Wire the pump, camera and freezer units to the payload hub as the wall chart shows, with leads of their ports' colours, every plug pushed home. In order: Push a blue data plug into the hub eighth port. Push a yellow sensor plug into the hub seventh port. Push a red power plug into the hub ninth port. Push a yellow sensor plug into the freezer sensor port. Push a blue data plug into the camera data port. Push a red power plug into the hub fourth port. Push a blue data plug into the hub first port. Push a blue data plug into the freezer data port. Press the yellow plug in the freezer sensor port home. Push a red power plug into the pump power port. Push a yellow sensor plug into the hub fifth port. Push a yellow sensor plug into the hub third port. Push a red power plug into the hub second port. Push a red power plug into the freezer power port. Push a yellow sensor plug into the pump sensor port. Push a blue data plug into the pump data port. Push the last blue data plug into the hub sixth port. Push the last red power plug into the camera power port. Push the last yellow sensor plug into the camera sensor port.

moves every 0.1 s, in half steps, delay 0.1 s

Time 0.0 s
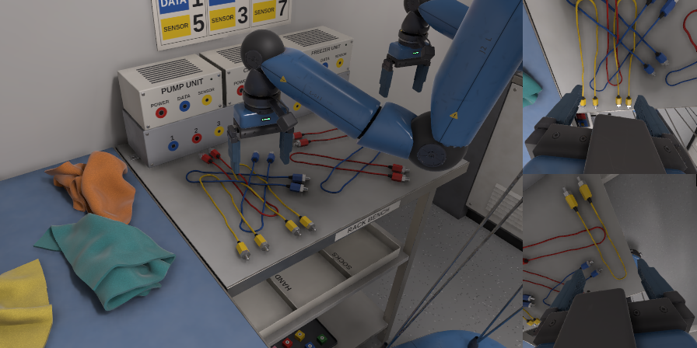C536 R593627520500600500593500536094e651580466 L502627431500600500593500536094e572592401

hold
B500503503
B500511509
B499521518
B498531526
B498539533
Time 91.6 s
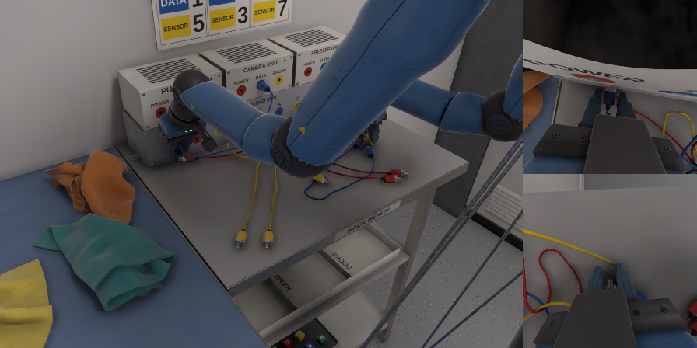C536 R575655506528591530573500431024e619598436 L450647474472588539581500559029e519589391

R519470516498478501500
R515464509499472503500
R507464500499468503500
R506464494498468501500
R503466493498470501500
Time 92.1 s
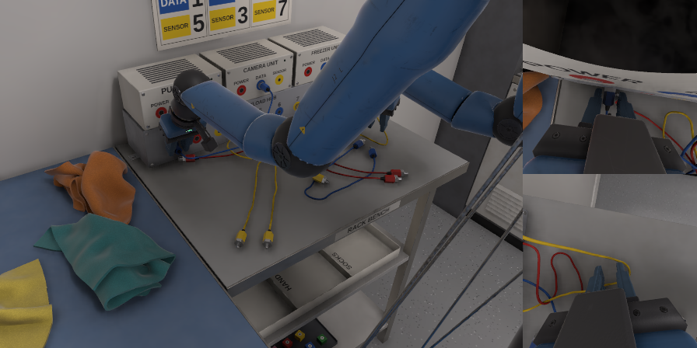C536 R580647510519592534587501450024e624599433 L450647474472588539581500559029e519589391

R502472492497474499500
R501478494497478499500
R501482494498482501500
R500484496500488500500
R501488497500492500500
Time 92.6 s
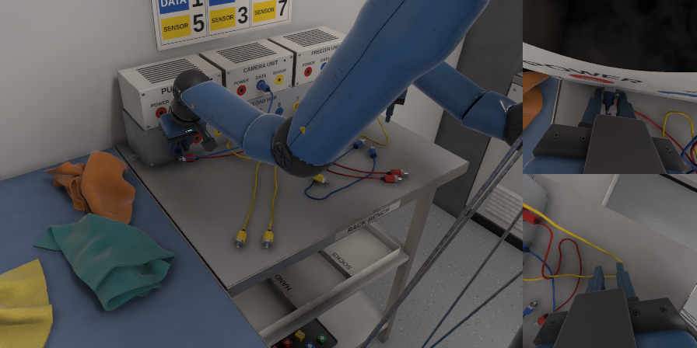C536 R580639508510593536596500472024e627600429 L450647474472588539581500559029e519589391

hold
R500498500500498500500
hold
R500500500
R496502498500504500503
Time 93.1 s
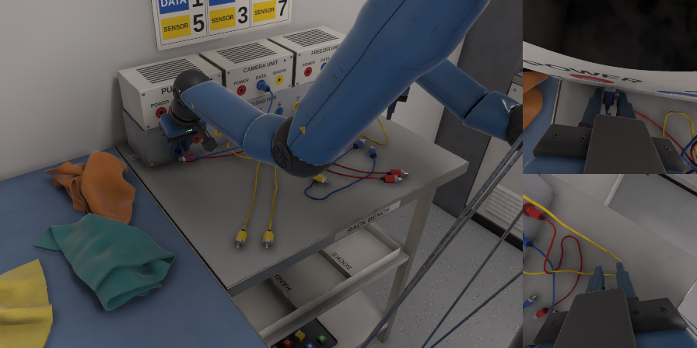C536 R580638508509593536597500476024e628600429 L450647474472588539581500559029e519589391

R483508487502518499500
R468512475502530499500
R458518470503538498500
R454520467503542498500
R458516470503538498500
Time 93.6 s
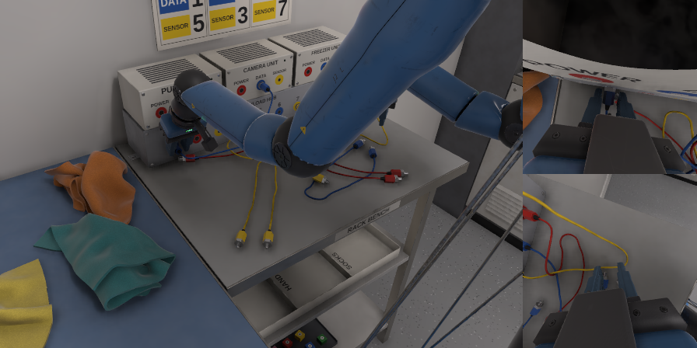C536 R576640504515592535592500461027e624599431 L450647474471588539581500559029e519589391

R468512475503530498500
R477510481502522499500
R483506487500516500500
R491502494
R498502497500502500500
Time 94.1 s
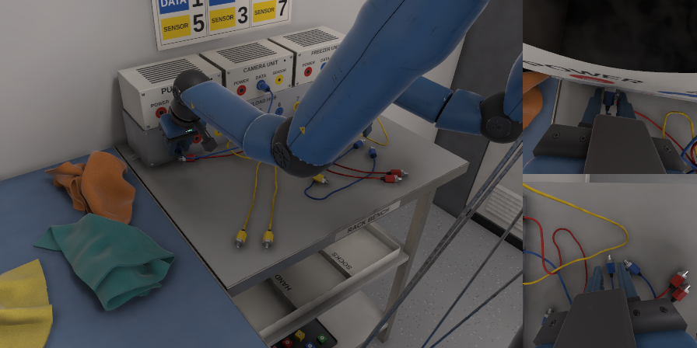C536 R566644498528591532575500434027e616598435 L450647474472588539581500559029e519589391

hold
hold
R502512503498502501500
R506526506500504500500
R506532506500504500500
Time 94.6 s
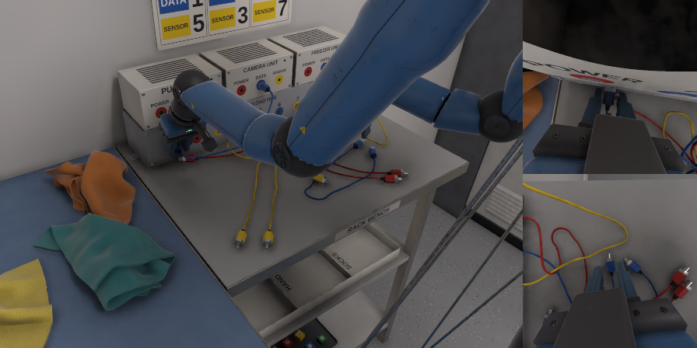C536 R565646497528591531574500433027e615597435 L450647474472588539581500559029e519589391

R503532505
R502526503
R503522501
R500516500
R500510500501500502473
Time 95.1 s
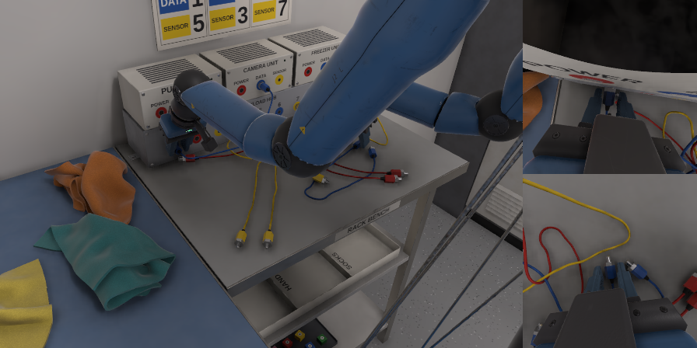C536 R566654499529591530573499432027e615597435 L450647474472588539581500559029e519589391

R500504500
R502502499
R500502500
hold
hold
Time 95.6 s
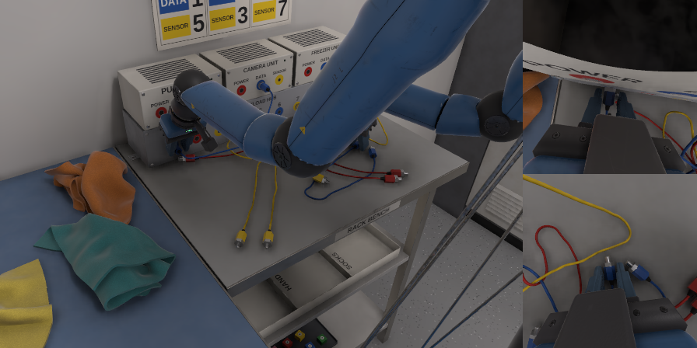C536 R566655499528591530573500432019e615597435 L450647474472588539581500559029e519589391

hold
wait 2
R500476500 L509476488
R500450500500496500500 L520452476
R502432499500482500500 L537436465
R502424499500468500500 L552430459503500501500
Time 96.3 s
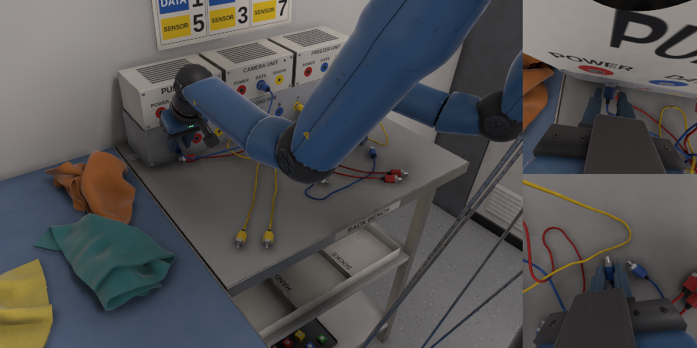C536 R566650499527591531574500433018e616598435 L452642471471588539581500559029e522591388

R501426502500460500500 L563430457504500502500
R500436507501456497500 L567432456504500502500
R493444523502450499500 L565438460
R486450542500442500500 L556446465501500502500
R477464566500434500500 L546456472501500502500
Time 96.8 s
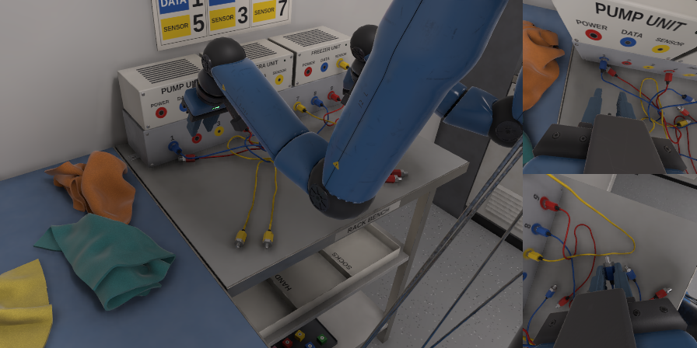C536 R566631501514591539594500466018e620599432 L469623460470586541581500559029e533597376

R471476586500430500500 L539464476503500501500
R467482595500430500500 L532472483
R467486595500430500500 L520482487
R470488589501438502500 L509490495
R473490578501448502500 L503498498
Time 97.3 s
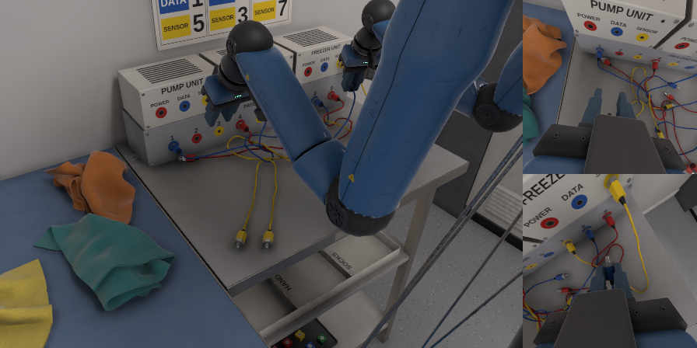C536 R558624524487591539595500531018e615596444 L479613454469585543581500559029e539599370

R474494561500462500500
R477494547500476500500
R480496533
R485498521
R492500510
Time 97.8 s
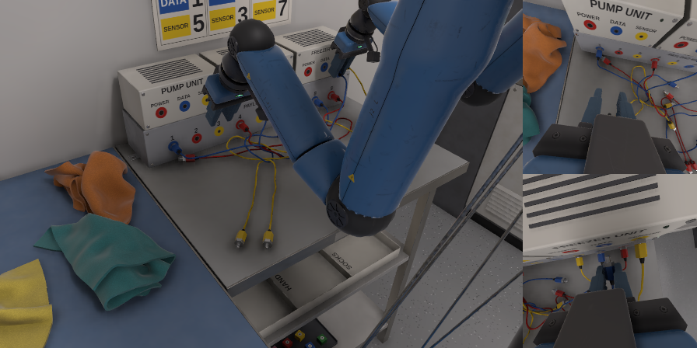C536 R551623540475591533581501559018e610590457 L479613454469585543581500559029e539599370

hold
hold
R497498502500498500500
R493498507
R492498510
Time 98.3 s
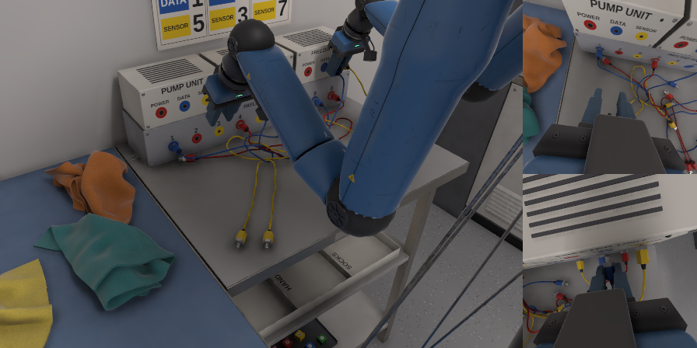C536 R550623541475591533581501559018e609589458 L479613453469585543581500559029e539599370

R490498511
R490498514503500501500
R489498516
R484496524504500502500
R482496528
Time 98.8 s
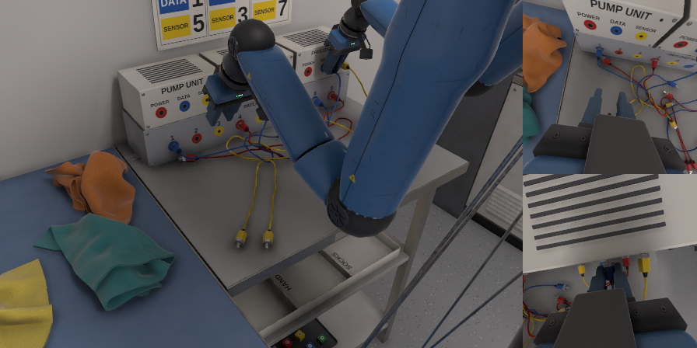C536 R548622544475591533581500559018e607587461 L479613453469585543581500559029e539599370

R484496524
hold
R495498510504500502500
R501500502503500501500
R502500499
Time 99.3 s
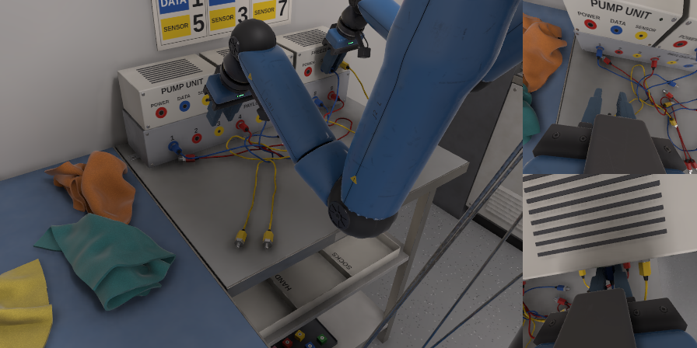C536 R547622545476591533581500559018e606586462 L480613453469585543581500559029e539599370

hold
hold
hold
hold
hold
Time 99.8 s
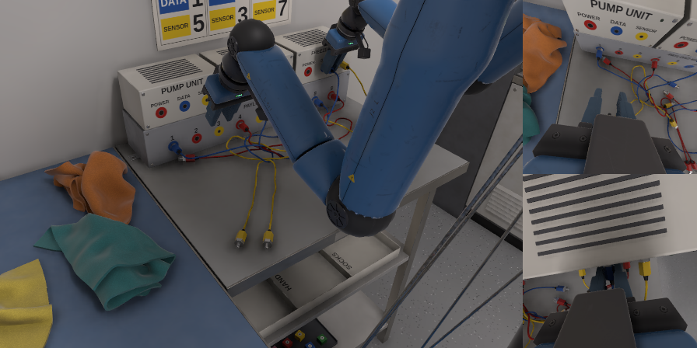C536 R547622545476591534581500559018e606586461 L479613453469585543581500559029e539599370

hold
R500500500500500500511
hold
hold
hold
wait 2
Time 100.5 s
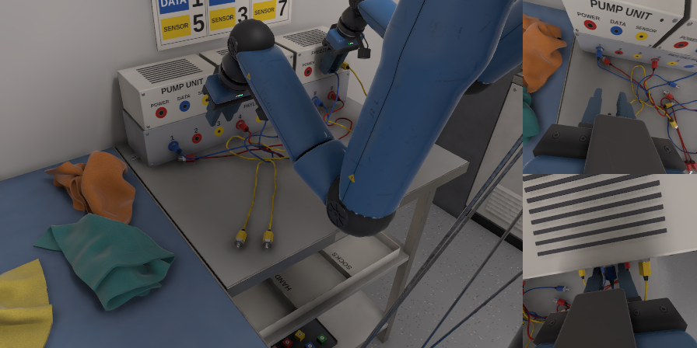C536 R547623545476591534581500559029e606586461 L479613454469585543581500559029e539599370

R502496499
R512484485
R524468471
R538464470
R547468478501500502500
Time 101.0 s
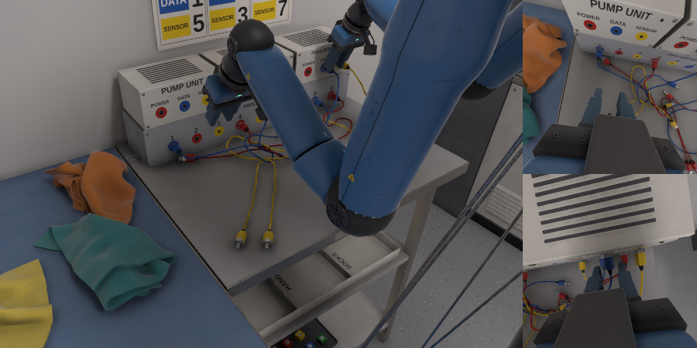C536 R551618541475591534581500559029e608588459 L479613454469585543581500559029e539599370

R556482496502500503500
R562496516502500503500
R547502527502500503500
R529502532
R506502529
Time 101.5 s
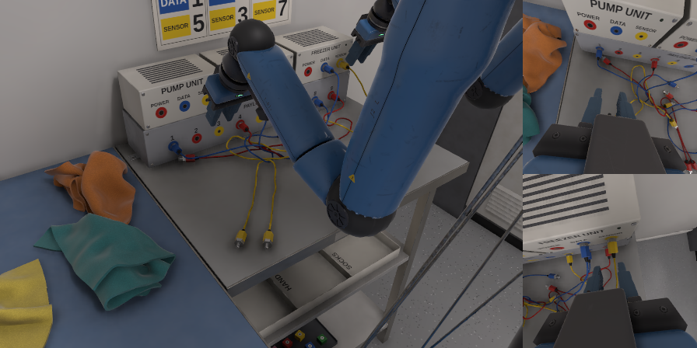C536 R565615543473589536581501559029e616591456 L479613454469585543581500559029e539599370

R491500524502500499500
R490498514
hold
R500498500
hold
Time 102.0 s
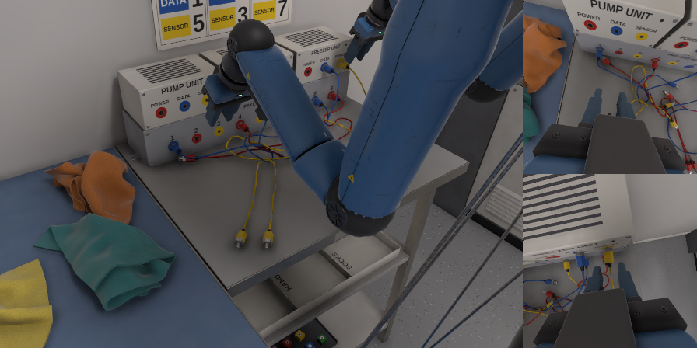C536 R564615548473589536581500559029e615590460 L479613454469585543581500559029e539599370

R501500502
R495506508502500503500
R490514514505502504500
R486520516508502505500
R484522517509502506500
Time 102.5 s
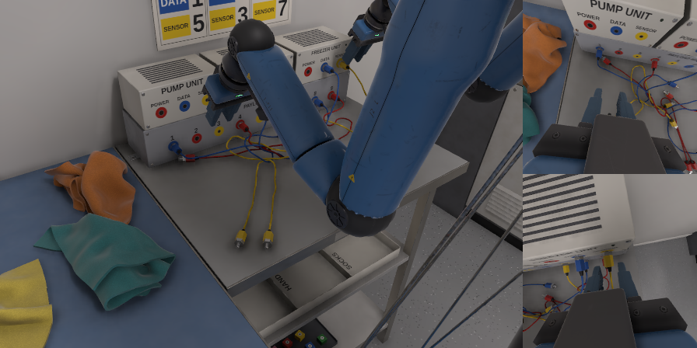C536 R562617550471588539581501558029e615590460 L479613454469585543581500559029e539599370

R486520516
R491518512504500502500
R495514508
R498510504
R499504503
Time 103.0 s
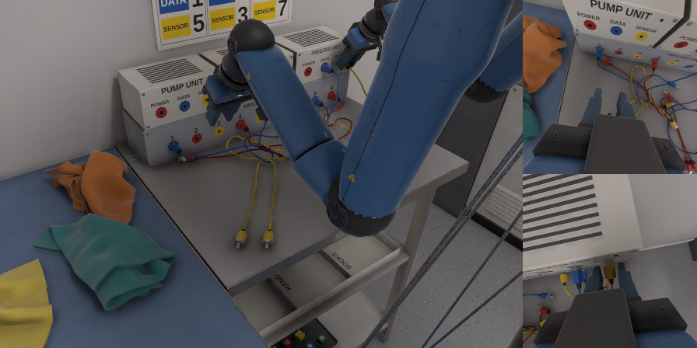C536 R559622553469585542581501558029e614590460 L479613454469585543581500559029e539599370

hold
hold
R500500500500500500471
hold
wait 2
R500498500
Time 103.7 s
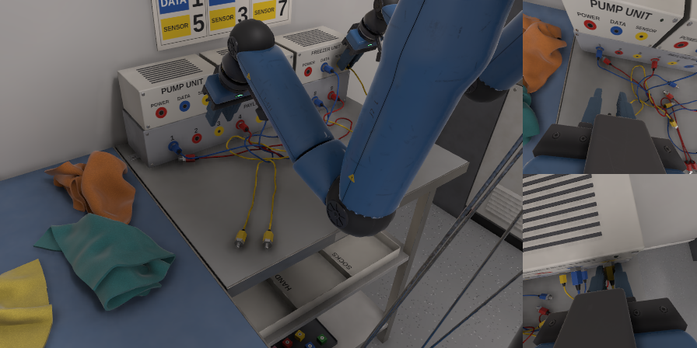C536 R559623553469585542581501558019e614590460 L479613454469585543581500559029e539599370

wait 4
R500498500496500498500
R502496499494500494500
R502496499491498494500
R502498499492498495500
R502498499
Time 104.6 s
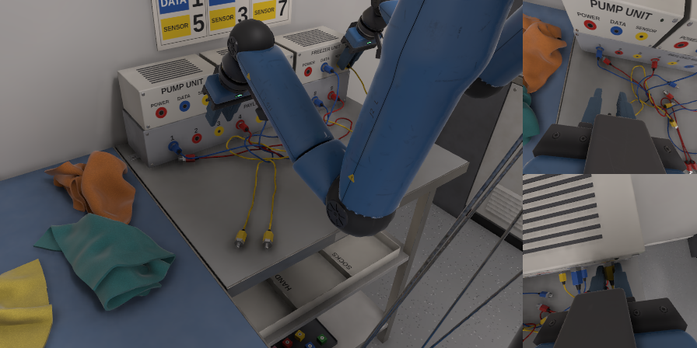C536 R559623553472588539581500558018e613588462 L479613454469585543581500559029e539599370

R500498500
R499498503
R496498505
R493498511
R491498515
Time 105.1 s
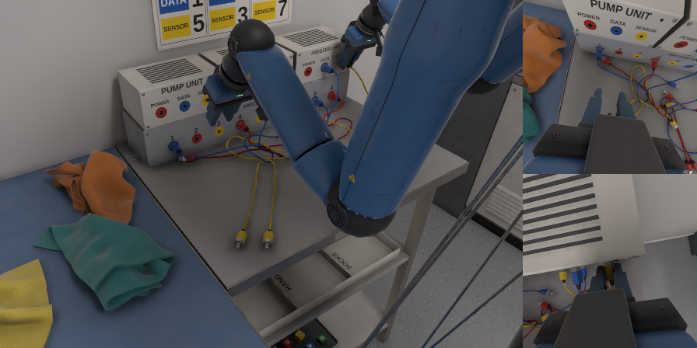C536 R559622553473589536581501559018e612587464 L479613453469585543581500559029e539599370

R487498517504500502500
R487498520
hold
R488496522
hold
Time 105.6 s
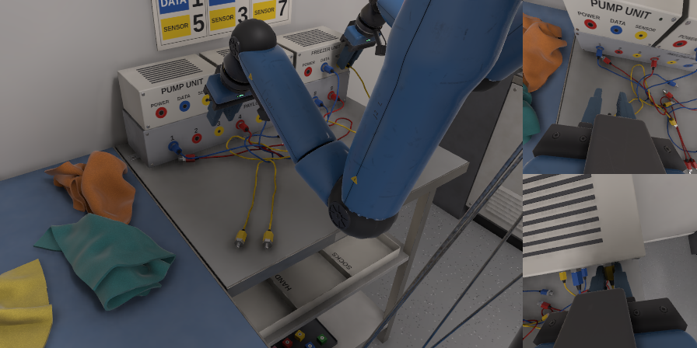C536 R559622554473590535581501559018e611586465 L480613453469585543581500559029e539599370

hold
hold
R493498511504500502500
R499500503503500501511
R500500500
hold
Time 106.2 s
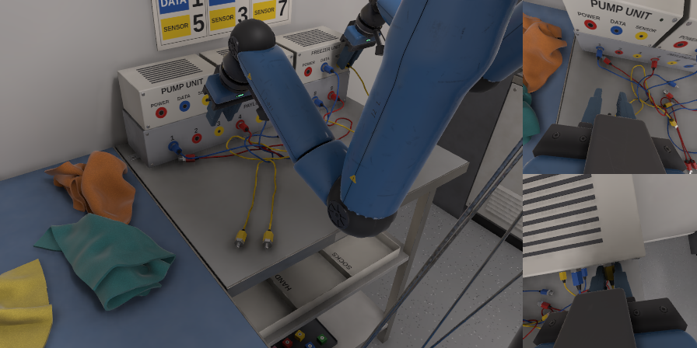C536 R559622554474590535581501559018e612587464 L479613453469585543581500559029e539599370

hold
hold
hold
hold
hold
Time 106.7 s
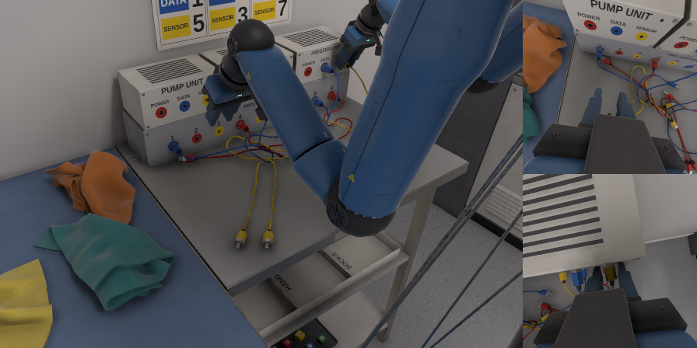C536 R559623554473589536581500559029e612587464 L479613453469585543581500559029e539599370

hold
R513482480 L489524516500482500491
R526462458 L477550535500462500500
R530460434501500502500 L469568549499448498500
R525468414504500502500 L464578555499440498500
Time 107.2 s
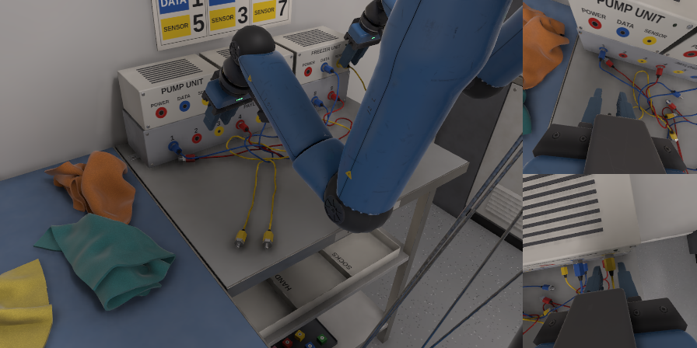C536 R562618549473589536581500559029e614589461 L476619457464585538572500570029e538599373

R514482404505500504500 L463578558499440498500
R505492405506500506500 L464574555499442498500
R502496416505500504500 L465558550500450500500
R502498431504500502500 L470544542500460500500
R501498448504500502500 L479530534502470499500
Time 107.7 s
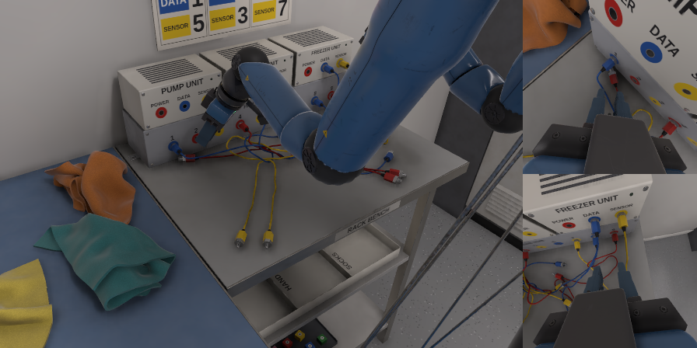C536 R566613525470586541581501559029e622598441 L466639472451586513526500597020e530591393

R501500464 L484518524502478499500
R502500480501500502500 L491508512
L498502504500498500500
hold
hold
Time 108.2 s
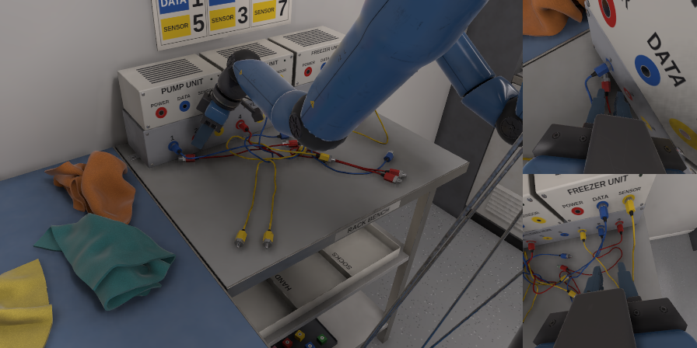C536 R566613517468585543581501559029e626599434 L463644478450587505509500600020e526585403

L506514499500498493500
L511528498499496487500
L511532498499496487500
L509532499500496488500
L507528500
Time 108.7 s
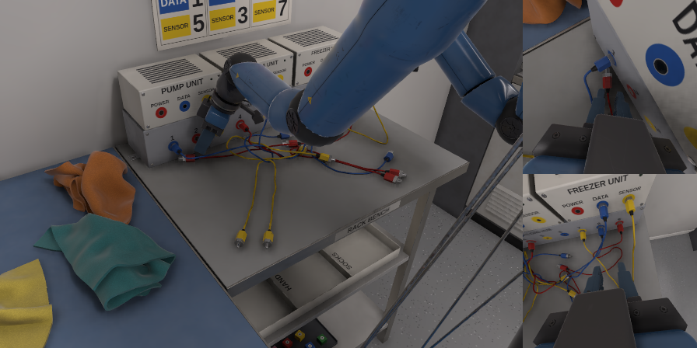C536 R566613517468585543581501559029e626599434 L464648478455589503507500600020e525583405

L503522501499500498500
L502518499499500498500
L502512499
hold
L500500500
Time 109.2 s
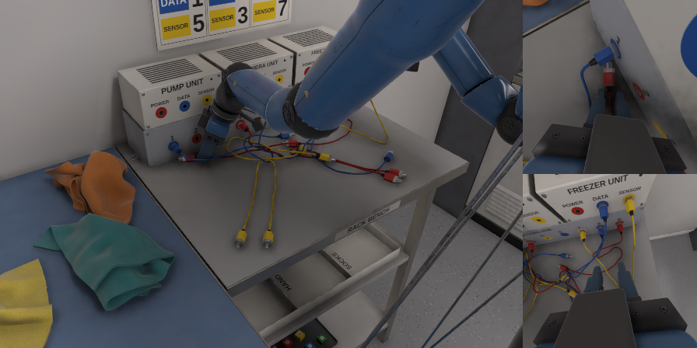C536 R566613517469585543581501559029e626599434 L465655478460591502506500600020e524582407

L500498500500500500480
hold
hold
L500500500
hold
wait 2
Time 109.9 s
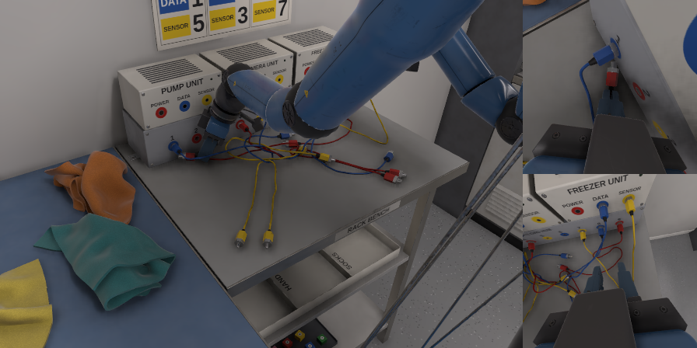C536 R566613517469585543581501559029e626599434 L465655478460591502506500600002e523582407

hold
L503498498501510502500
L510498496501522502500
L513500494500530500500
L516498495500536500500
